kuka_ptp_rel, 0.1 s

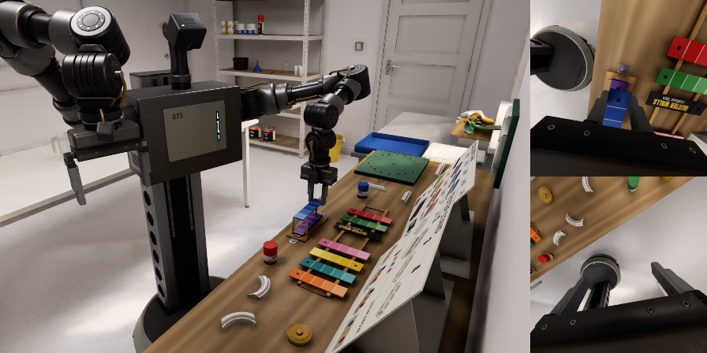R joints -25 147 35 103 -71 46 141, 472 -365 334, 0 0 -100, 0 -100 0, 110. L joints 110 42 -115 130 -72 4 104, 414 275 77, 0 0 -100, 95 31 0, 35. Torso joints 657. Base. Camera 1125 -531 622, -71 58 -40, 63 77 0

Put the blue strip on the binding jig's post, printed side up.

L: PTP_REL {A1 -0.36, A2 -0.13, A3 -0.06, A4 -0.14, A5 0.11, A6 -0.36, A7 -0.02}
L: GRIP(22.3)
